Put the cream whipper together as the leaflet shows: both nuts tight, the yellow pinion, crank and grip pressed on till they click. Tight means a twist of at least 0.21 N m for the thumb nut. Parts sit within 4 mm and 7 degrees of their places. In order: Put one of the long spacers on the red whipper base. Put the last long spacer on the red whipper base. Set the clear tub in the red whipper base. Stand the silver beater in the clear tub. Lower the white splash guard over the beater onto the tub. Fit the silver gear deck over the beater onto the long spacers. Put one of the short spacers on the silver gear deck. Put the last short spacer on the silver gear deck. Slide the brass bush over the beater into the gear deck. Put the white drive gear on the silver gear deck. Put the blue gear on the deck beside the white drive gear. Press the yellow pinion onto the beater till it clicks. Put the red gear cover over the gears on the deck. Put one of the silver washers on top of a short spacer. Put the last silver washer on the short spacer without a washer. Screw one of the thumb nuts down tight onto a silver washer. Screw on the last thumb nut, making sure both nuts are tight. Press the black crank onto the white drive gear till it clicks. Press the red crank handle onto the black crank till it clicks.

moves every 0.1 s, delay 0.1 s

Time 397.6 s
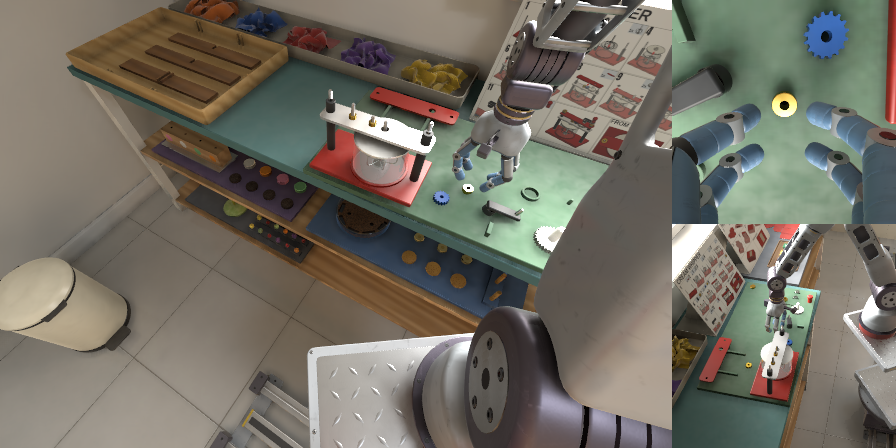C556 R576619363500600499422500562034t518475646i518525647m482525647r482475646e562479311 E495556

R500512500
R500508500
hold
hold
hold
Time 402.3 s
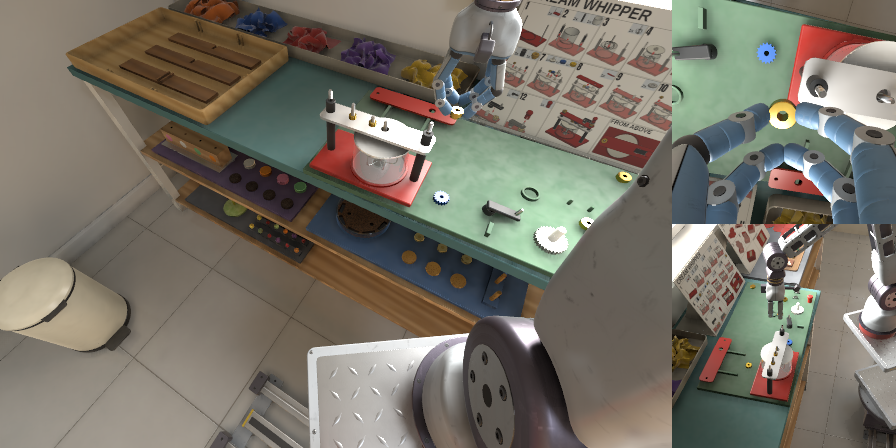C556 R552579370500600498403501525016t518483647i518516647m482505646r482494646e549468291 E495556

R465490513499481501500
R465494513499481500500
R466499513499482500500
R467508512499483501500
R470517511499484501500
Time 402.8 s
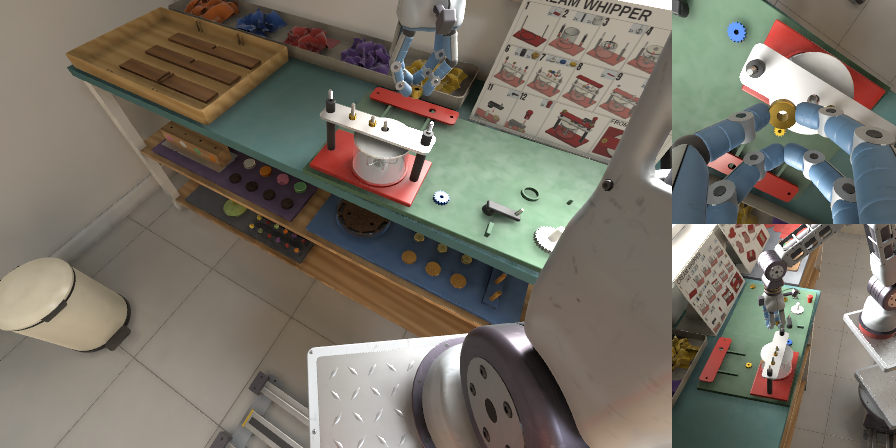C556 R533575377501600496401501490016t518483647i518516647m482505646r482494646e543470296 E495556

R480525507500489500500
R491528503500495500500
R497522501
R499515500
hold
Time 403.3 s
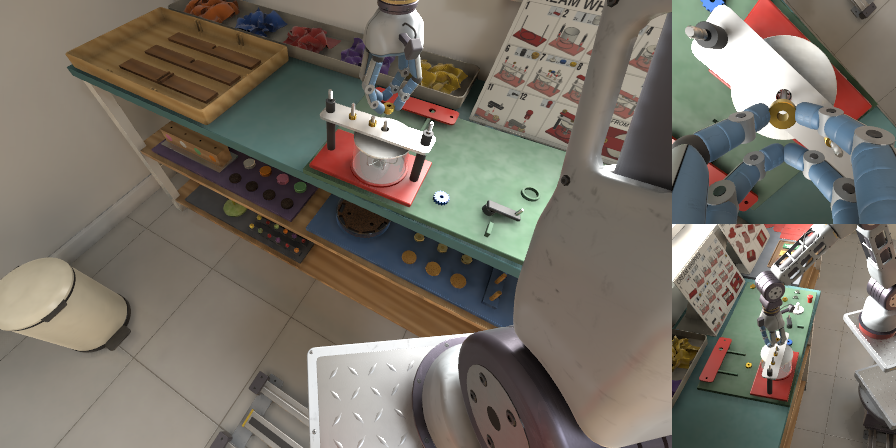C556 R524587381502600495404500473016t518483647i518516647m482505646r482494646e538474305 E495556

R500502500
R500500500
hold
hold
R500503500502500500500
R500506500503500500500
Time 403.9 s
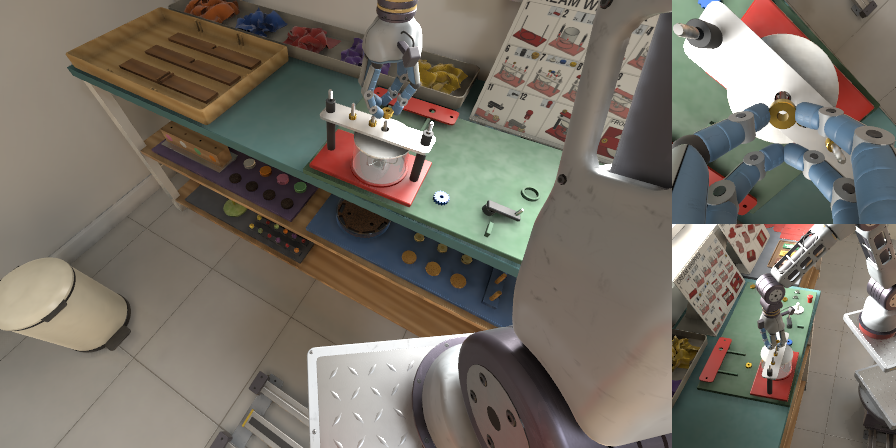C556 R524589380501600495404500473016t518483647i518516647m482505646r482494646e538475305 E495556

R500507500
R501506500501500500500
R501505500
R500504500
hold
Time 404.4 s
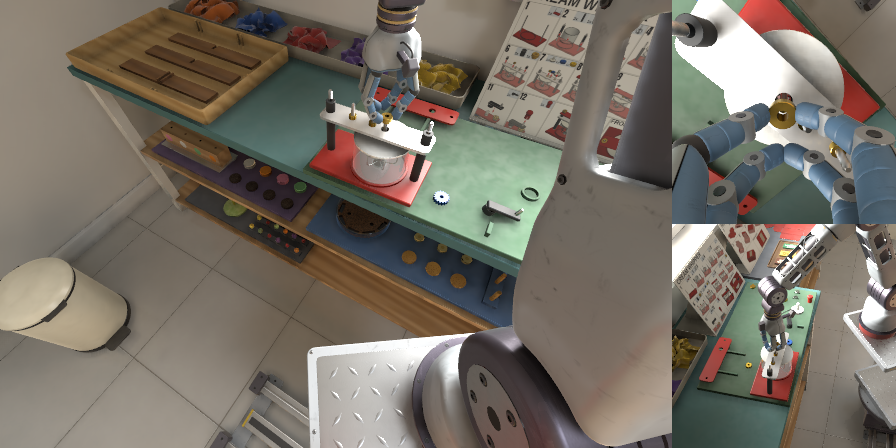C556 R524592381501600499404501473016t518483647i518516647m482505646r482494646e538475305 E495556

hold
hold
R500505499
R500509498
R500509499
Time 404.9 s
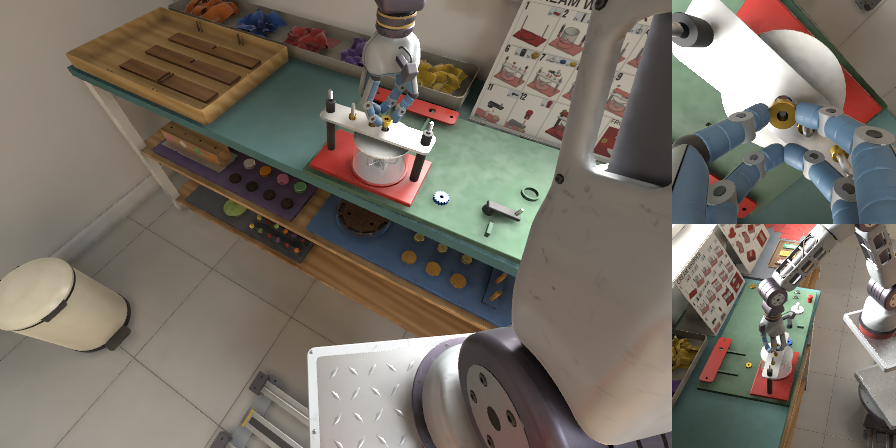C556 R524594380501600498404501473016t518483647i518516647m482505646r482494646e538475306 E495556

R500506500
hold
R500501500
Rt500510496i500488496r500512494
hold
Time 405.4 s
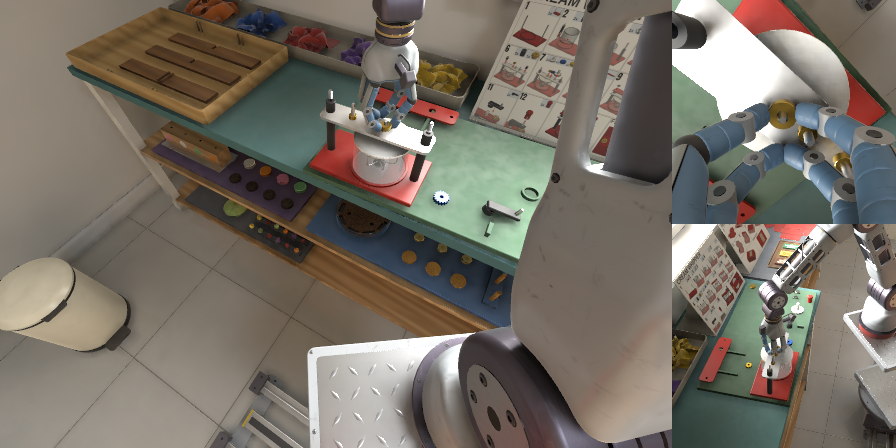C556 R524596380501600498404501473016t518483647i518516646m482505646r482494646e537476307 E495556

Rt500508497i500491497m500491496r500509496
Rt500503499i500497499m500497499r500503499
Rt500499500i500500499m500501500r500499500
Ri500501500
Rt500499500m500501500r500499500
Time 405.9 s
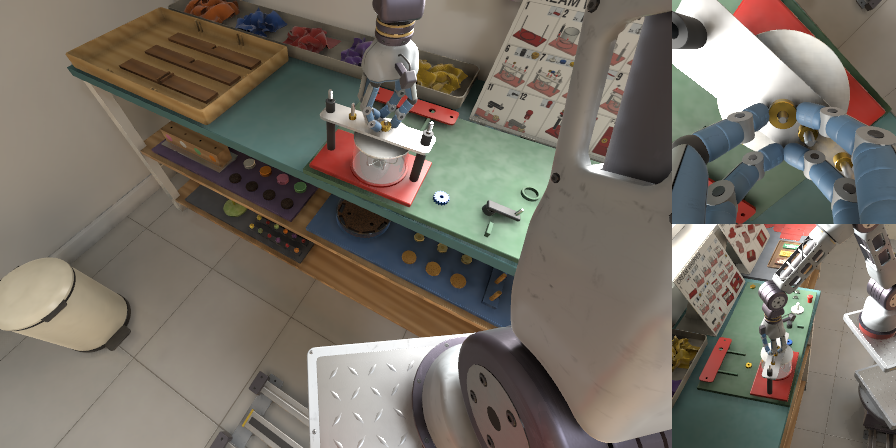C556 R524596380501600498404501473019t518482647i518517646m482506646r482493646e537476307 E495556

R500497499t500499500i500501500m500501500r500499500
R500492499t500497500i500503500m500503500r500497500
R500488500t500494500i500507500m500509500r500492500
R500488501t500491500i500509500m500516500r500485500
R500492500t500494499m500515500r500486500
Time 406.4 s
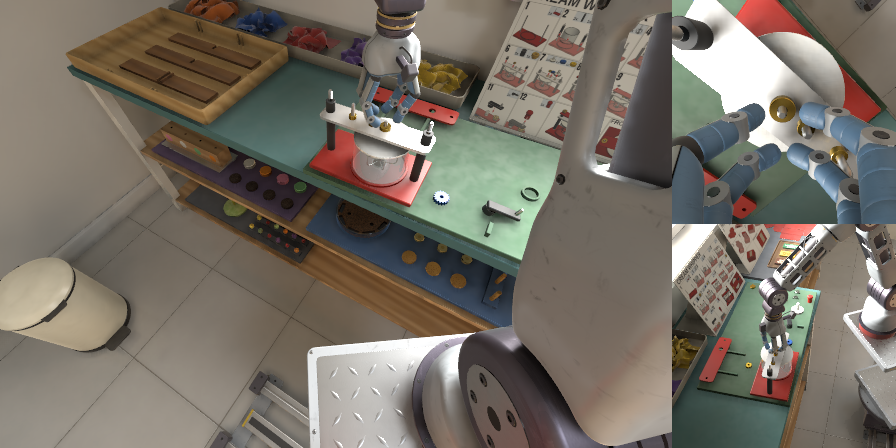C556 R524592380501600499404501473029t518477647i518522647m482512646r482488646e538475306 E495556

Rt500498500i500503500
Rt500501500i500499500
Rt500502500i500499500
R500499500i500498500m500499500r500501500
R501493500t500504500i500497500m500498500r500502500
R504485498t500503499i500495499m500496499r500504499
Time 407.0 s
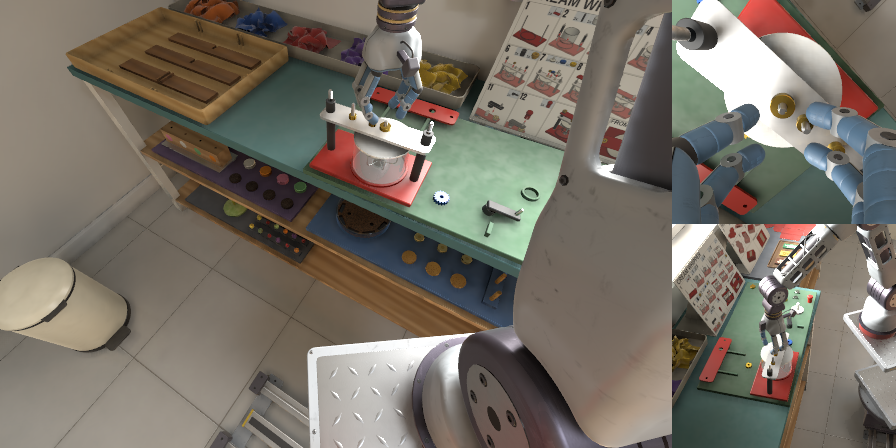C556 R524591380501600498404501473035t518474646i518525647m482524646r482476646e538474305 E495556

R514477492500499500500t500501500i500499500m500500501r500500501
R525474485500498500500t500501500i500499500m500500501r500501500
R535480478500498500500t500504499i500495499m500495499r500505499
R541489475500497500500t500501500i500500501m500499500r500501500
R544497473500497500500t500501500i500497499m500497499r500503499
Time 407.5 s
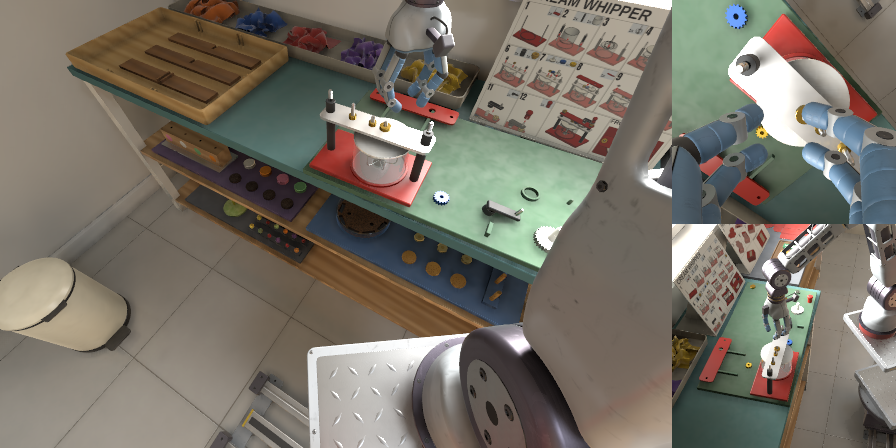C556 R534580374501600499404501471027t518478646i518521646m482522646r482479646e543469294 E495556

R544502473500497500500t500499501i500502501m500502501r500498501
R543506474500497500500
R543508474500497500500
R544508474500497499500i500501500
R544508473500498499500r500499500
